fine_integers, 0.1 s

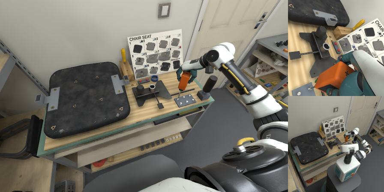R 460 -414 206, 1 -2 -100, 78 63 0, 36, tips 14 21 124, 25 71 125, 7 72 126, -10 44 56, -22 42 51. Base. Head -20 50. Camera 73 -32 677, 59 -22 -78, -34 -94 0
46050,-41449,20563,13403,28214,-128,3576,1391,2080,12416,2451,7127,12534,732,7186,12558,-1013,4351,5573,-2195,4181,5099,0,0,0,-3480,8734

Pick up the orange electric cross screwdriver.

45956,-41410,20489,13402,28215,-127,2073,1734,5393,11317,2210,5377,12045,614,5469,11956,-1024,4374,5551,-2130,4104,5165,2,1,-5,-3474,8734
